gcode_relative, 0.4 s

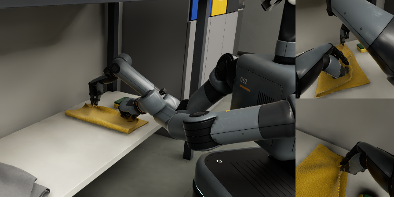R 508 -625 43, 19 18 -97, 63 -78 -2, 0, tips 15 38 125, 24 50 125, 6 45 64, -14 42 57. L 381 -447 39, -18 -52 -83, -71 66 -26, 0, tips 17 -38 122, 24 -55 123, 6 -45 64, -14 -42 57. Camera 706 784 568, -29 -90 -33, -96 29 5

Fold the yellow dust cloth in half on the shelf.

T1 G91 G1 X9.2 Y-9.6 Z3.2 A0.0 B0.0 C0.0 S55.3
T1 M100 (thumb) -0.6 -45.7 1.1
T1 M100 (index) 4.2 44.9 2.2
T1 M100 (middle) 0.0 -1.0 8.6
T1 M100 (ring) 0.1 -1.9 8.0
T2 G91 G1 X-9.3 Y9.8 Z3.3 A0.0 B0.0 C0.0 S24.2
T2 M100 (thumb) -0.6 21.1 3.0
T2 M100 (index) 2.6 -21.7 3.5
T2 M100 (middle) 0.0 1.3 8.3
T2 M100 (ring) 0.1 1.9 8.0
